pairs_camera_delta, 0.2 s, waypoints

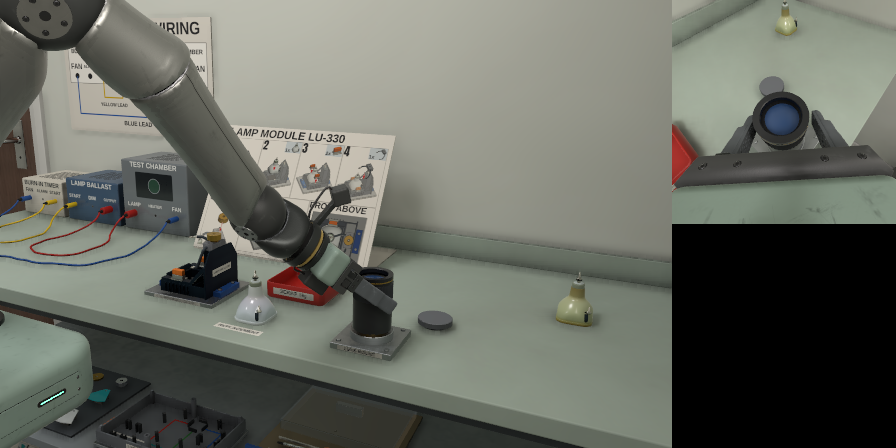R 58 104 888, 73 54 41, 34 24 -91, 74. Base. Camera 405, 2 -97 -26

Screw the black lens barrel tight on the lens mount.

position x=-1 y=+0 z=+0 rotation rx=-2.7 ry=-2.5 rz=+7.4 grip=+3 | base forward=+0 left=+0 turn_left=+0.0
